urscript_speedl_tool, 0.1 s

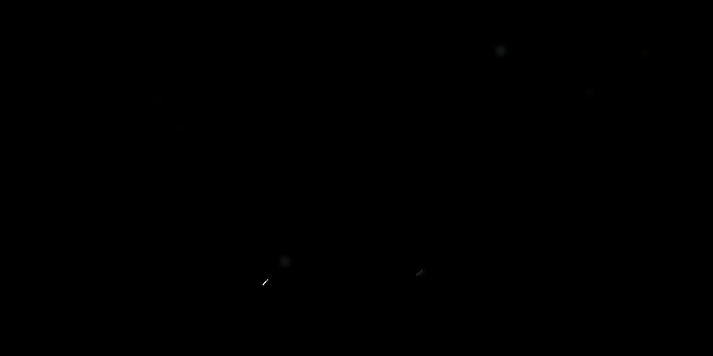R 115 570 1137, -83 17 53, 54 0 84, 0. L -90 747 737, -80 18 58, -19 -98 5, 120. Camera 1786, 0 57 82, 100 0 0

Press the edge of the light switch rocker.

speedl(in_tool([-0.019, -0.019, -0.103, 0.00, 0.00, 0.00]), a=5) # right
rq_move(255) # right
speedl(in_tool([-0.003, -0.004, 0.001, 0.00, 0.00, 0.00]), a=5) # left
rq_move(0) # left
